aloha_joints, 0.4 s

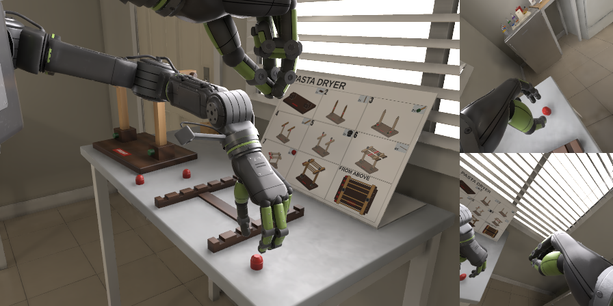R joints 97 70 -75 123 66 -56 42, 503 -220 337, 39 14 -91, 86 31 42, 0, tips 15 46 123, 23 51 126, 5 49 124, -10 43 56, -22 42 51. L joints 73 15 -84 80 72 -51 4, 522 -70 60, -2 0 -100, -49 87 1, 37, tips 15 -21 124, 24 -74 125, 7 -73 125, -10 -40 66, -21 -39 59. Torso joints 466. Base. Camera 415 -618 401, 11 94 -33, 99 -11 0
[1.270, 0.269, -1.472, 1.388, 1.257, -0.894, 0.068, 0.39, 0.015, -0.021, 0.124, 0.024, -0.074, 0.125, 0.007, -0.073, 0.125, -0.010, -0.040, 0.066, -0.021, -0.039, 0.059, 1.693, 1.224, -1.311, 2.148, 1.159, -0.984, 0.729, 0.00, 0.015, 0.046, 0.123, 0.023, 0.051, 0.126, 0.005, 0.049, 0.124, -0.010, 0.043, 0.056, -0.022, 0.042, 0.051, 0.466, 0.000, 0.000, 0.000]

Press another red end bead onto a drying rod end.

[1.256, 0.262, -1.477, 1.379, 1.244, -0.876, 0.055, 0.39, 0.015, -0.021, 0.124, 0.024, -0.074, 0.125, 0.007, -0.073, 0.125, -0.010, -0.040, 0.066, -0.021, -0.039, 0.060, 1.692, 1.224, -1.311, 2.148, 1.159, -0.983, 0.729, 0.00, 0.017, 0.061, 0.116, 0.021, 0.041, 0.121, 0.005, 0.041, 0.120, -0.010, 0.043, 0.056, -0.021, 0.042, 0.051, 0.466, 0.000, 0.000, 0.000]
